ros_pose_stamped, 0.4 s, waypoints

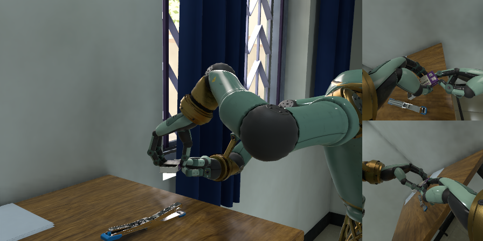R 318 261 63, -64 76 11, 77 64 2, 0, tips 28 65 79, 24 93 101, 4 33 54. L 359 297 83, 9 -17 -98, -86 -50 1, 25, tips 12 -18 104, 20 -56 105, 5 -56 105. Camera -118 864 291, 62 -77 -16, -78 -62 0
right_pose: {position: {x: 0.3180, y: 0.2607, z: 0.0627}, orientation: {x: -0.277, y: -0.606, z: -0.322, w: 0.673}}
right_gripper: {position: 0.0000}
right_thumb: {thumb_x: 0.0277, thumb_y: 0.0654, thumb_z: 0.0793}
right_index: {index_x: 0.0239, index_y: 0.0934, index_z: 0.1012}
right_middle: {middle_x: 0.0043, middle_y: 0.0333, middle_z: 0.0540}
left_pose: {position: {x: 0.3589, y: 0.2972, z: 0.0828}, orientation: {x: 0.863, y: -0.496, z: 0.085, w: 0.052}}
left_gripper: {position: 0.0255}
left_thumb: {thumb_x: 0.0121, thumb_y: -0.0183, thumb_z: 0.1043}
left_index: {index_x: 0.0201, index_y: -0.0562, index_z: 0.1053}
left_middle: {middle_x: 0.0052, middle_y: -0.0564, middle_z: 0.1049}

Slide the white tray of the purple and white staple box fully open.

right_pose: {position: {x: 0.3083, y: 0.2765, z: 0.0652}, orientation: {x: -0.276, y: -0.607, z: -0.321, w: 0.673}}
right_thumb: {thumb_x: 0.0277, thumb_y: 0.0660, thumb_z: 0.0795}
right_index: {index_x: 0.0244, index_y: 0.0911, index_z: 0.1022}
right_middle: {middle_x: 0.0043, middle_y: 0.0334, middle_z: 0.0539}
left_pose: {position: {x: 0.3591, y: 0.2965, z: 0.0829}, orientation: {x: 0.862, y: -0.496, z: 0.085, w: 0.052}}
left_gripper: {position: 0.0102}
left_thumb: {thumb_x: 0.0141, thumb_y: -0.0331, thumb_z: 0.1013}
left_index: {index_x: 0.0191, index_y: -0.0482, index_z: 0.1032}
left_middle: {middle_x: 0.0049, middle_y: -0.0502, middle_z: 0.1028}
